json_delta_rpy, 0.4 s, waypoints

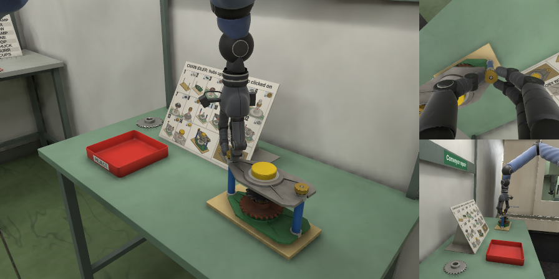R 294 -719 155, 0 0 -100, 97 26 0, 18, tips 0 -20 175, 15 22 177, -15 20 177. Base. Camera -477 -731 562, 90 8 -44, 9 -100 0

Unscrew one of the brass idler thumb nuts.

{"arm": {"position": {"x": 1.0, "y": -2.2, "z": 0.4}, "rotation": {"roll": -0.3, "pitch": 0.1, "yaw": 44.4}, "grip": 0.02, "thumb": {"thumb_x": 0.0, "thumb_y": 16.4, "thumb_z": -6.9}, "index": {"index_x": 0.0, "index_y": -16.7, "index_z": -5.8}, "middle": {"middle_x": 0.0, "middle_y": -15.1, "middle_z": -5.1}}}
